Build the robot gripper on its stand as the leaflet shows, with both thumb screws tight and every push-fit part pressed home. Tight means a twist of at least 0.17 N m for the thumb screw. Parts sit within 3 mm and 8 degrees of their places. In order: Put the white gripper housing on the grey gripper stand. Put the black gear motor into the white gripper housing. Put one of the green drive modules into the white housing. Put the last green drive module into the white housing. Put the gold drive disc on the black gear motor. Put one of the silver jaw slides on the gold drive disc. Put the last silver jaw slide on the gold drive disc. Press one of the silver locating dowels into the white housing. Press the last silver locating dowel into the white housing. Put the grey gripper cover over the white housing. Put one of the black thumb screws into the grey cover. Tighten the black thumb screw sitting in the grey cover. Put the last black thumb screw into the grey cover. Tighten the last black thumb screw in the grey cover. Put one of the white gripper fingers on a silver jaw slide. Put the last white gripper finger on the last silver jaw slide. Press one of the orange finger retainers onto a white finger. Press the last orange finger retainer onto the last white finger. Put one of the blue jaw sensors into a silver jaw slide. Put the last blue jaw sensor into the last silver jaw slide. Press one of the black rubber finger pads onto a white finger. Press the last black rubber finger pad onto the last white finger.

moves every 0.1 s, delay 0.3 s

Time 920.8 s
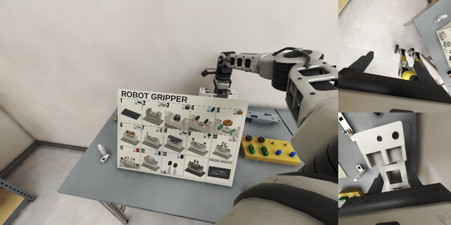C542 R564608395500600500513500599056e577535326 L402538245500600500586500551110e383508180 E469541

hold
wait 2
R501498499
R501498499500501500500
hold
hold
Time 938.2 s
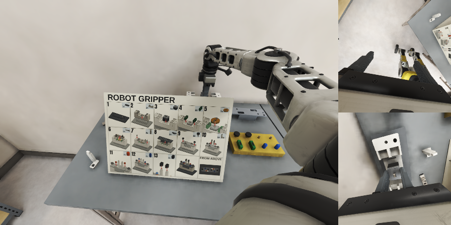C542 R549602399500600500491500400030e567536330 L402539245500600500586500551110e383509180 E469541

R499505500
R501505500
R501505500
R500506500
R500505500
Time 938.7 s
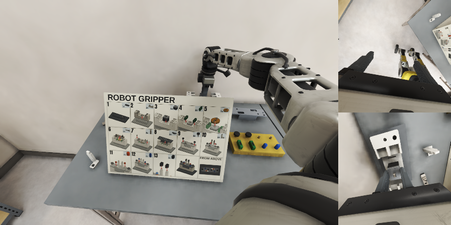C542 R548603399499600500490500400030e565537330 L402539245500600500586500551110e383509180 E469541

R500505500
R500505500
R500505500
R500505500
R500505500
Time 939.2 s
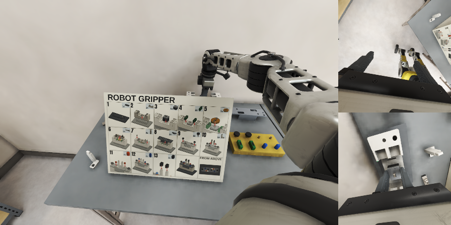C542 R548607399499600500490500400030e565538330 L402539245500600500586500551110e383509180 E469541

R500503500
hold
hold
R500500500500500500510
hold
hold
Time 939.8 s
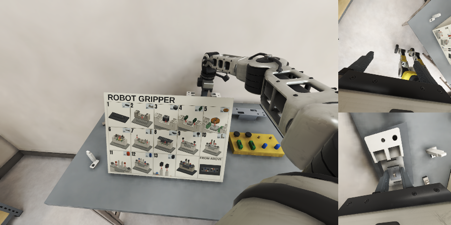C541 R548609399499600500490500400030e564540330 L402539245500600500586500551110e383509180 E469541

R500499500
hold
R500500500
hold
hold
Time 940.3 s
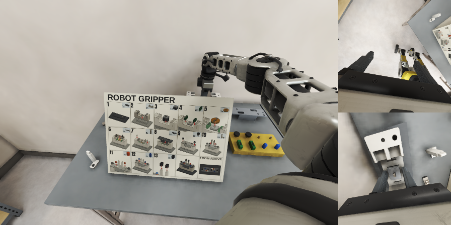C541 R548609399499600500490500400040e564540330 L402539245500600500586500551110e383509180 E469541

R500492500
R500482499
R502473496
R506470490
R513477477
R520489465500500500506
R526500455
